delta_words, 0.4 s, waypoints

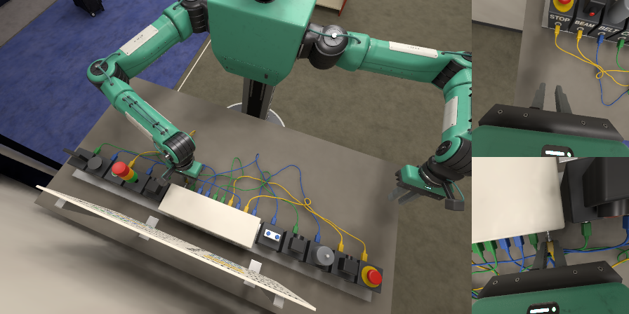R -166 762 244, -6 99 -15, -93 0 36, 14. L 499 632 145, -10 96 -25, -93 -1 36, 21. Base. Camera 819, 2 91 40, 100 -2 0

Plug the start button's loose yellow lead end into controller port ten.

R left 4 near 9 tipaway 0 close 14 L right 0 B500500500
